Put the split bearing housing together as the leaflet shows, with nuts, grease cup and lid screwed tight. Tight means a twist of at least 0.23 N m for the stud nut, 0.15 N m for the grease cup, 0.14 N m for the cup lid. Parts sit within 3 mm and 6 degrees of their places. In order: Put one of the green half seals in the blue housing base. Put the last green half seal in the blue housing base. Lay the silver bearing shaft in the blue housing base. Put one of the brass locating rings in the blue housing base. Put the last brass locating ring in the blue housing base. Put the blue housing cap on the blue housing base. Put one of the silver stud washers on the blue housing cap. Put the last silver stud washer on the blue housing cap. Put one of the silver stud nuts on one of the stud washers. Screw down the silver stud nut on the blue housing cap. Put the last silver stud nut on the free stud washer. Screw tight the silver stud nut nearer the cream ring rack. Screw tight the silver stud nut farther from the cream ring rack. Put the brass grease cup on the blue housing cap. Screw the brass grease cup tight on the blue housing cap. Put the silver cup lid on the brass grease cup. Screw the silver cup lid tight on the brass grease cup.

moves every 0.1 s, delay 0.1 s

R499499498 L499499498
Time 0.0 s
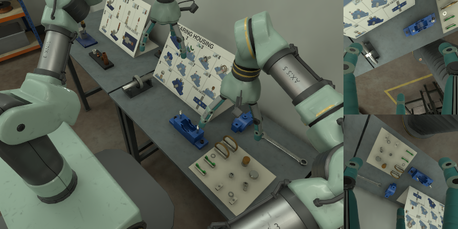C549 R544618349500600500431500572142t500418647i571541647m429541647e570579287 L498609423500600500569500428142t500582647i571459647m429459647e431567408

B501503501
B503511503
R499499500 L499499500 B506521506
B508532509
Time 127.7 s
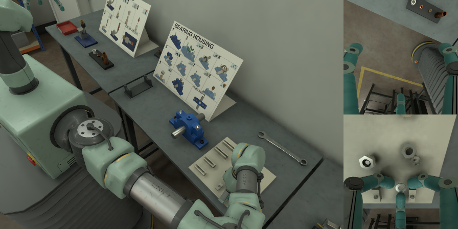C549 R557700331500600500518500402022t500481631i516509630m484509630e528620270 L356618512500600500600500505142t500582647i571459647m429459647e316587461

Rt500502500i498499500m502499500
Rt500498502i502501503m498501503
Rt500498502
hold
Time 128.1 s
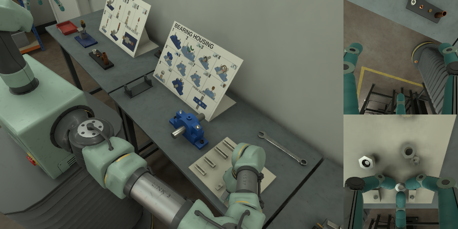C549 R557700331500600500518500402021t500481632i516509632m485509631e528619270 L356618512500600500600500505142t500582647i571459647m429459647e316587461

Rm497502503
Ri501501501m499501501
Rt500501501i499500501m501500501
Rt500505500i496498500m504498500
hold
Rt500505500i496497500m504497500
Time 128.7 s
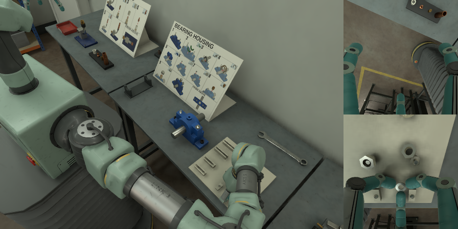C549 R557700331500600500518500402016t500484632i514508632m486508632e528619270 L356618512500600500600500505142t500582647i571459647m429459647e316587461

Rt500500499i499499499m501499499
Rt500502498i496498497m504498497
Rm504497497
Ri496498498
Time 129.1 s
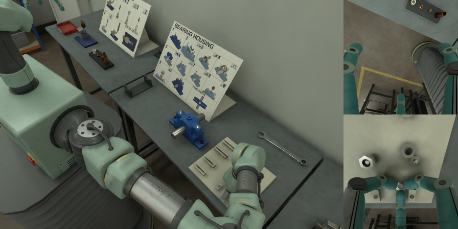C549 R557700331500600500518500402014t500485632i513507632m487507632e528619270 L356618512500600500600500505142t500582647i571459647m429459647e316587461

hold
hold
R500491500m504498498
R500480500
R500464500
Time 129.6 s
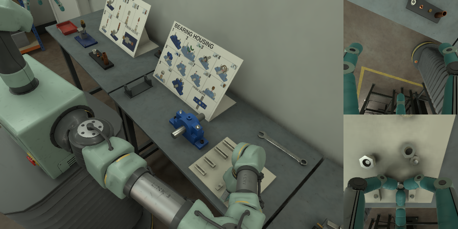C549 R557698331500600500518500402014t500485632i513507632m487507632e528619270 L356618512500600500600500505142t500582647i571459647m429459647e316587461

R500451499
R498441499
R495435501500499500500
R489437513500497500500
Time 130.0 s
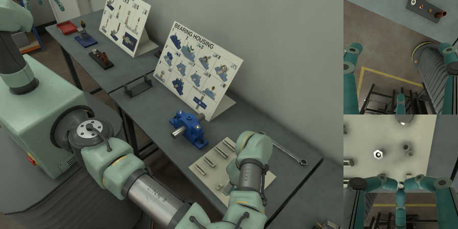C549 R557681331500600500518500402014t500485632i513507632m487507632e526618268 L356618512500600500600500505142t500582647i571459647m429459647e316587461

R483444528500494500500
R475460544500492501500
R470476554499490501500
R466488559499489500500
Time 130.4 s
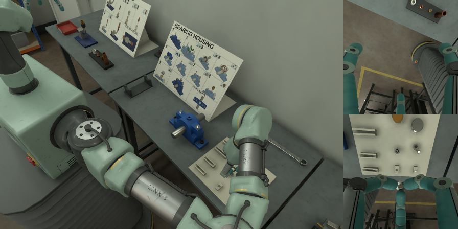C549 R550667343500600500526500403014t500485632i513507632m487507632e531617275 L356618512500600500600500505142t500582647i571459647m429459647e317587461

R465494560500488500500
R465496560500488500500e529498557 Le501501501
R465498561500488501500e527497562
R466499562500488500500
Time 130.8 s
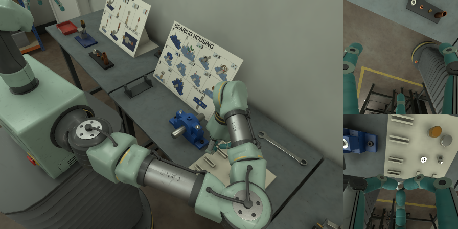C549 R539665362500600499538500408014t500485632i513507632m487507632e541617293 L356618512500600500600500505142t500582647i571459647m429459647e316588461

R466499562501488500500
R466499561501488500500
R466499560501488500500
R465499561500488500500
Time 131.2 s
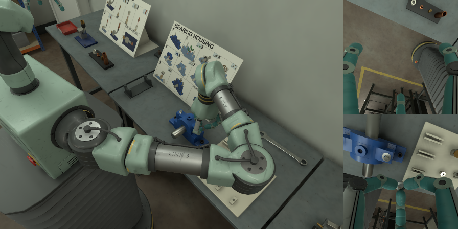C549 R528665382500600499550500414014t500485632i513507632m487507632e547616315 L356618512500600500600500505142t500582647i571459647m429459647e317588461

R466500561500488500500
R467502560501489501500
R470505555501490501500
R476512543501492500500
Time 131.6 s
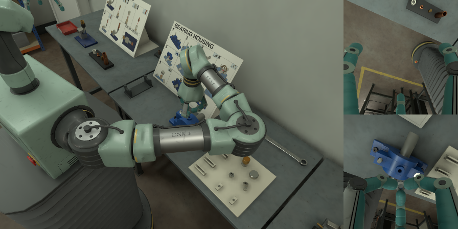C549 R518666402500600499561500421014t500485632i513507632m487507632e547616338 L356618512500600500600500505142t500582647i571459647m429459647e316588461

R482518529501494500500
R490521515
R495519506
R498513501
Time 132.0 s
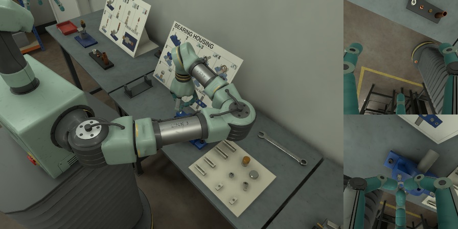C549 R513672409500600500565500424014t500485632i513507632m487507632e545620347 L356618512500600500600500505142t500582647i571459647m429459647e316588461

hold
hold
hold
hold
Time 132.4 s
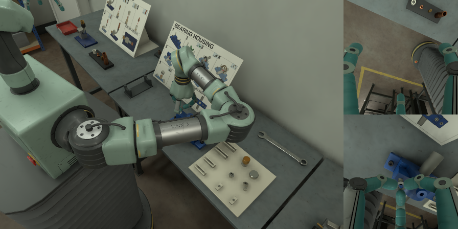C549 R513674410500600500565500424014t500485632i513507632m487507632e545621347 L356618512500600500600500505142t500582647i571459647m429459647e316588461

hold
hold
R501499498
R502499497
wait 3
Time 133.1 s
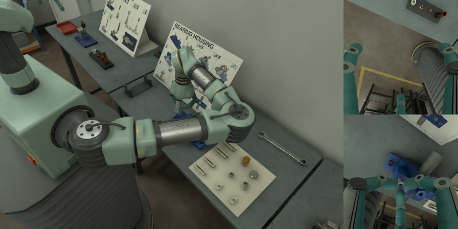C549 R513674409500600500565500424014t500485632i513507632m487507632e545621347 L356618512500600500600500505142t500582647i571459647m429459647e316588461

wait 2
R499501498
R498502498
R498503498
R498503498
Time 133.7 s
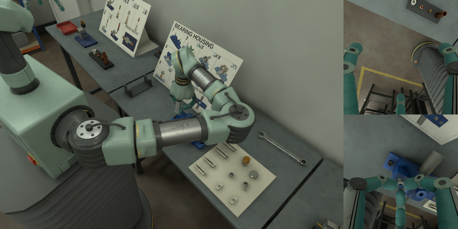C549 R513675409500600500565500424014t500485632i513507632m487507632e545621347 L356618512500600500600500505142t500582647i571459647m429459647e316588461

R499503498
R499504498
R499504498
R500505498
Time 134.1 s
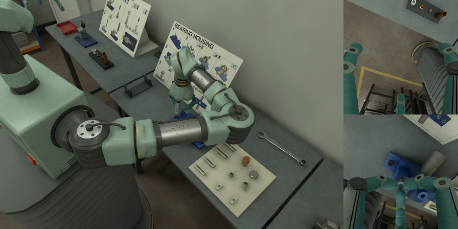C549 R512676409500600500565500424014t500485632i513507632m487507632e545622347 L356618512500600500600500505142t500582647i571459647m429459647e316588461

R500504499
R500504499
R500503498
R500503498
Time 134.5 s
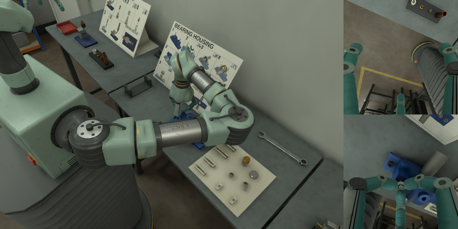C549 R512678409500600500565500424014t500485632i513507632m487507632e545623347 L356618512500600500600500505142t500582647i571459647m429459647e316588461

R500503498
hold
hold
hold
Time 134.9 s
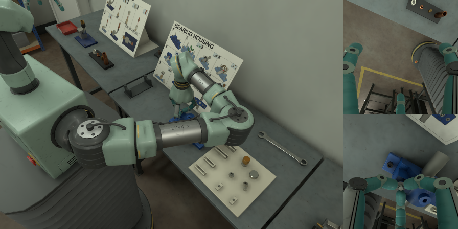C549 R512679409500600500565500424014t500485632i513507632m487507632e545624346 L356618512500600500600500505142t500582647i571459647m429459647e316588461

hold
Rt500501500i498499499m502499499
Rt500501500i499500500m501500500
Rt500498500i501501500m499501500
Rt500497500i503502500m497502500
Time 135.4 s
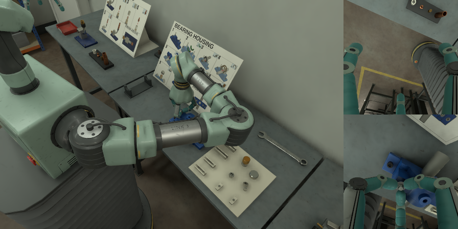C549 R512679409500600500565500424014t500485632i513507632m487508632e545624346 L356618512500600500600500505142t500582647i571459647m429459647e316588461

Rt500495500i505502500m495502500
Rt500494500i506503500m494503500
hold
hold
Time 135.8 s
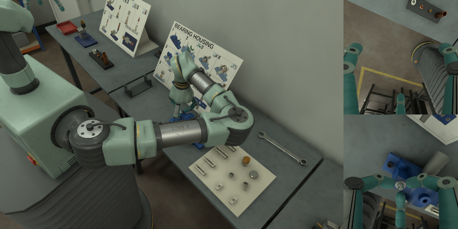C549 R512679409500600500565500424027t500478632i519510632m482510632e545624346 L356618512500600500600500505142t500582647i571459647m429459647e316588461

hold
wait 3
R501484498
R503468496
R510453488500502500500
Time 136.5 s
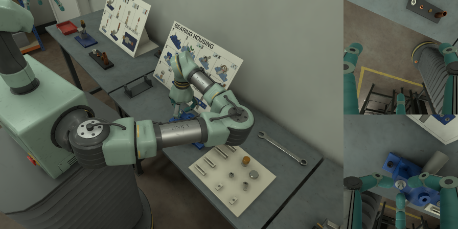C549 R513677409500600500565500424029t500478632i520511632m481511632e545623346 L356618512500600500600500505142t500582647i571459647m429459647e316588461

R517448477500505500500
R527458464500508500500
R535471453500510500500
R541486447500512500500
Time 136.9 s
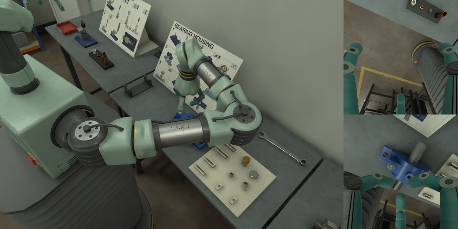C549 R518663402500600500561500420029t500478632i520511632m481511632e546614340 L355619512500600500600500505142t500582647i571459647m429459647e316588461

R544494444499512500500
R544499444499513500500
R545500445499513500500
R545501445500513500500
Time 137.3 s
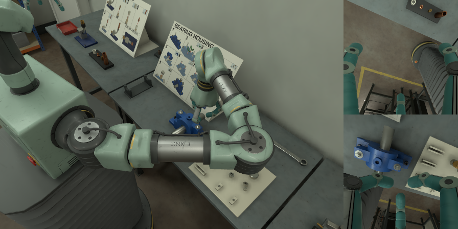C549 R532661385500600500549500413029t500478632i520511632m481511632e547613319 L356618512500600500600500505142t500582647i571459647m429459647e316588461

R546501444500513500500
R544502443500512500500
R543504443500512500500
R542510444500512499500
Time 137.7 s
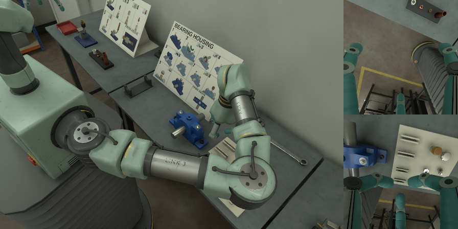C549 R547661368499600500536500407029t500478632i520511632m481511632e543614300 L356618512500600500600500505142t500582647i571459647m429459647e316588461

R542517445500511499500
R539526449499510499500
R534532454499508500500
R528533463499507500500
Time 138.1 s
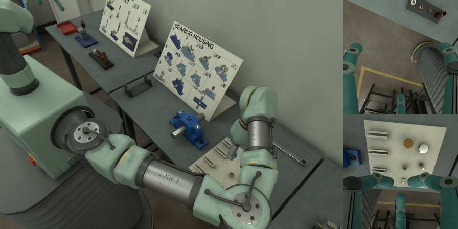C549 R562669349499600500524500403029t500478632i520511632m481511632e537617284 L356618512500600500600500505142t500582647i571459647m429459647e317588461

R522530470500505500500
R516525477500504499500
R511519483
R507511489
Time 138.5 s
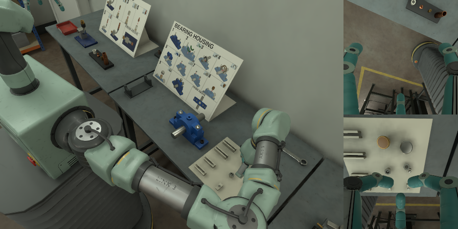C549 R568678341499600500519500402029t500478632i520511632m481511632e534619279 L356618512500600500600500505142t500582647i571459647m429459647e317588461

R503505494
hold
hold
hold
hold
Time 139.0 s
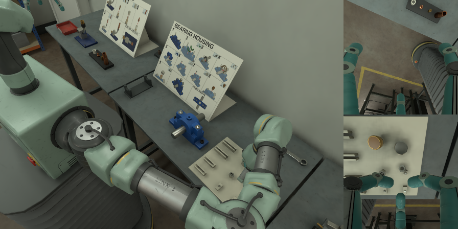C549 R569679340500600500519500402029t500478632i520511632m481511632e534619279 L356618512500600500600500505142t500582647i571459647m429459647e317588461

hold
R499499500
R498499501
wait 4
Rt500498503i502502503m498501503
Rt500486511i513508511m487508511
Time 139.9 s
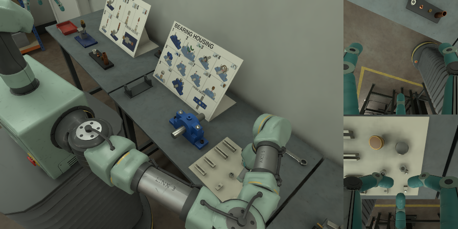C549 R569680340500600500519500402029t500477632i520511632m481511632e534619279 L356618512500600500600500505142t500582647i571459647m429459647e317588461

Rt500469515i531518516m469518516
Rt500455512i544525511m456525511
Rt500455504i538522503m462522503
hold
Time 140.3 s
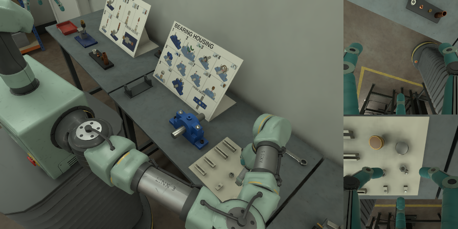C549 R569680340500600500519500402094t500447648i548528649m452528649e534619279 L356618512500600500600500505142t500582647i571459647m429459647e317588461

hold
Rt500497498
hold
R499499499t500508500i493496500m507496500
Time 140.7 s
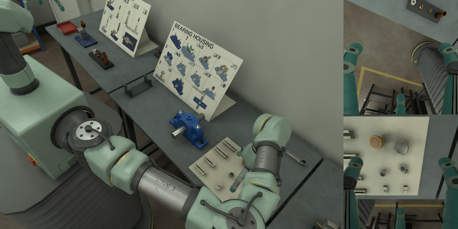C549 R569680340500600500519500402142t500418647i571541647m430540647e534619279 L356618512500600500600500505142t500582647i571459647m429459647e317588461

R498501499t500513500i490494500m510495500
R498502499t500512500i491495499m509495499
R498503499t500508499i492495499m508495499
R498503499t500505500i491495500m509495500
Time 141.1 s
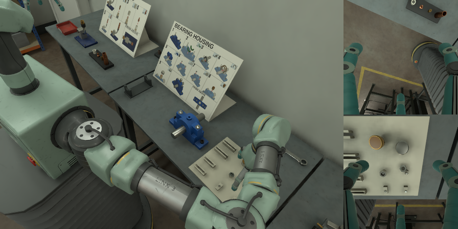C549 R568680340500600500519500402122t500432647i560534647m440535647e534619279 L356618512500600500600500505142t500582647i571459647m429459647e317588461

R498503499t500504500i490494500m510494500
R498504499t500505500i490494500m510494500
R498504499t500507500i490494500m510494500
R498504499t500508500i490494500m510494500
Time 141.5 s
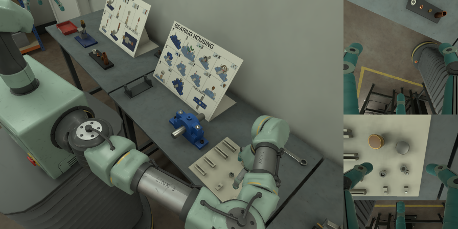C549 R568681340500600500519500402103t500437647i550529647m450529647e534619278 L356618512500600500600500505142t500582647i571459647m429459647e317588461

R498504500t500508500i490494500m510494500
R498504500t500508500i490494500m510494500
R498504500t500508500i489494500m510494500
R498508499t500508500i489494500m511494500
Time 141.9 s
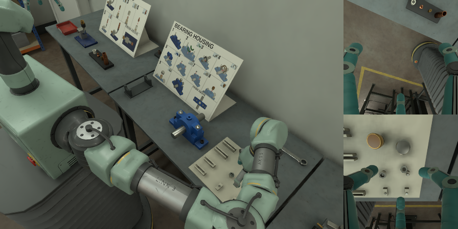C549 R567683340500600500519500402075t500448647i537521647m463521647e534619278 L356618512500600500600500505142t500582647i571459647m429459647e317588461

R498515499t500511500i495498500m505497500
R499522499t500512500i495498500m505497500
R500527500t500512500
R500525500t500501499i496497499m504498499
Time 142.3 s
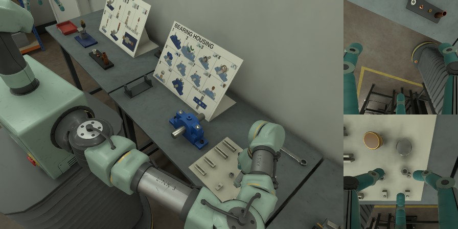C549 R567688340500600500519500402054t500461647i528517647m471516647e534620279 L356618512500600500600500505142t500582647i571459647m429459647e317588461

R500521499t500504499i492495498m508495498
R500513499t500502500i499499500m501499500
Rt500506499i497498499m504498499
R499502499t500502501i504502501m496502501
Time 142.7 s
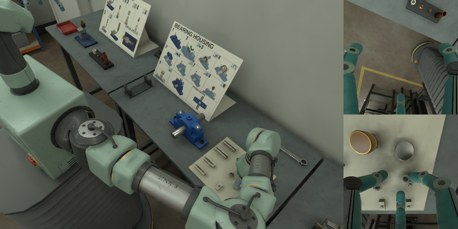C549 R568695340500600500519500402043t500466646i524514646m476513646e534621280 L356618512500600500600500505142t500582647i571459647m429459647e317588461

Rt500502501
Rt500501501
Rt500501500
Rt500505500i496498500m504498500
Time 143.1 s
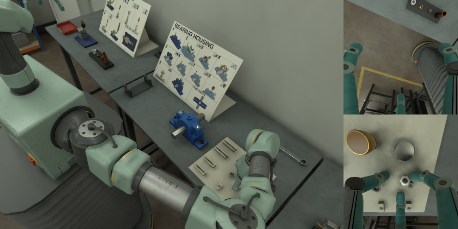C549 R567696340500600500519500402046t500469647i527515647m473515647e534621280 L356618512500600500600500505142t500582647i571459647m429459647e317588461

Rt500509500i493496500m507496500
R499498499t500505498i495497498m505497498
Rt500503500i498499500m502499500
Rt500505500i496498500m504498500
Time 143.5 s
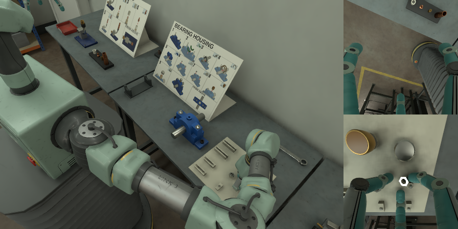C549 R567696340500600500519500402033t500476646i521512646m479512646e534621280 L356618512500600500600500505142t500582647i571459647m429459647e317588461

R500498500t500503501i498499501m503499501
Rt500503500i496498500m504498500
Rt500503499i497498499m503498499
Rt500507498i493496497m507496497
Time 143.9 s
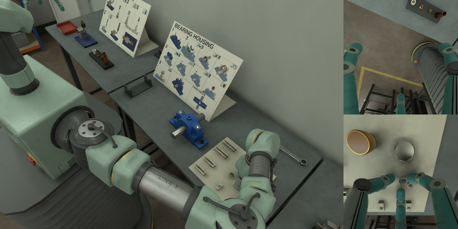C549 R567695340500600500519500402025t500480647i518510646m482510646e534621280 L356618512500600500600500505142t500582647i571459647m429459647e317588461

Rt500502500i499499500m502499500
R499499499t500498501m499501501
hold
Ri501501501
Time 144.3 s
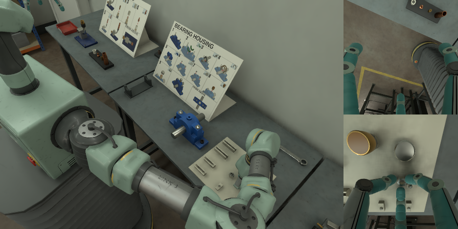C549 R567695340500600500519500402022t500481647i516509646m484510646e534621280 L356618512500600500600500505142t500582647i571459647m429459647e317588461

hold
hold
Rt500498500i502501500m498501500
hold
Ri502501500
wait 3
R500501500
R500502500
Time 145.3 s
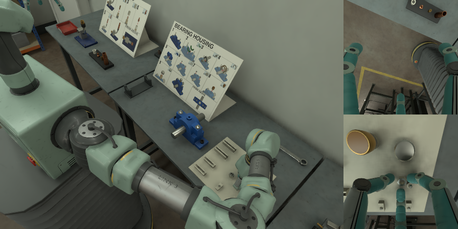C549 R567695340500600500519500402027t500478647i519511647m481511646e534621280 L356618512500600500600500505142t500582647i571459647m429459647e317588461

R500503500
hold
Rt500499500
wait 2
Rt500504500i496498500m504498500
hold
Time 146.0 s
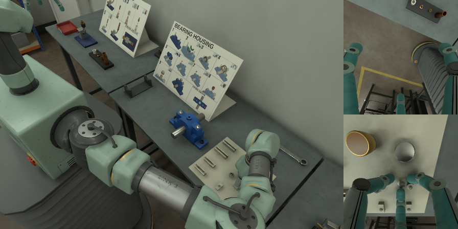C549 R568696340500600500519500402027t500479646i519511646m481511646e534621280 L356618512500600500600500505142t500582647i571459647m429459647e317588461

Rt500504500i496498500
Rt500501500i500499500m500499500
Rt500503499i496497498m504497498
Rt500505498i494496497m507496497
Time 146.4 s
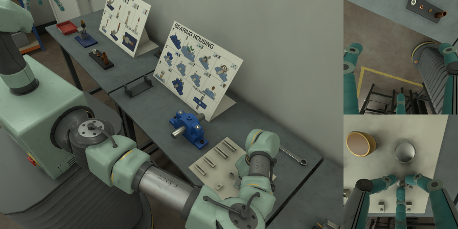C549 R568696340500600500519500402019t500483646i515509646m485509646e535621280 L356618512500600500600500505142t500582647i571459647m429459647e317588461

hold
hold
R500489499
R500476499
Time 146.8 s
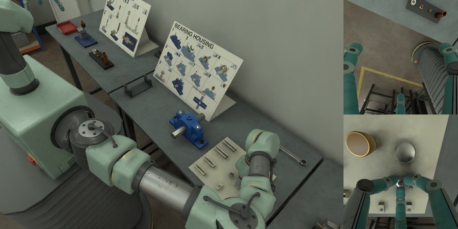C549 R567696340500600500519500402014t500485645i513507645m488507645e534621280 L356618512500600500600500505142t500582647i571459647m429459647e317588461

R501459500
R500446500
R497436504500497500500
R492433508500491500500
